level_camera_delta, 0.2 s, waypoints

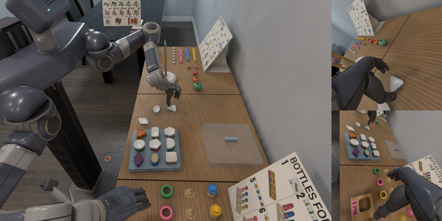R -125 545 186, 0 100 0, 68 0 73, 96, tips 15 -12 123, 21 106 124, 4 106 125, -13 107 122, -28 104 102. L 28 679 808, 2 100 1, -56 2 -83, 61, tips 15 -8 124, 24 -85 125, 6 -85 125, -10 -40 66, -21 -39 60. Camera 759, -1 68 73, 100 2 0

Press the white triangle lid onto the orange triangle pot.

R500501500500500500500 L502518518501485501501t500500500i500500500m500500500r500500500l500500500
